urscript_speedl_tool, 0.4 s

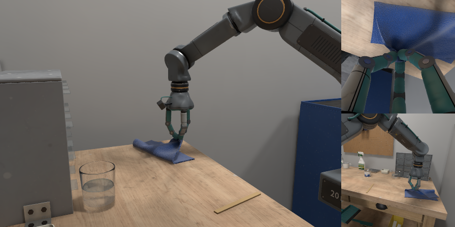R 28 266 948, 0 100 -1, -30 1 95, 3, tips 0 -9 147, 10 2 148, -6 7 146. Camera 339, 0 20 98, 100 1 0

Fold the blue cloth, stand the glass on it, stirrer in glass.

speedl(in_tool([-0.008, -0.039, 0.010, -0.01, 0.00, 0.12]), a=5)
rq_move(209)
set_thumb([0.000, 0.000, 0.000])
set_index([0.000, 0.000, 0.000])
set_middle([0.000, 0.000, 0.000])
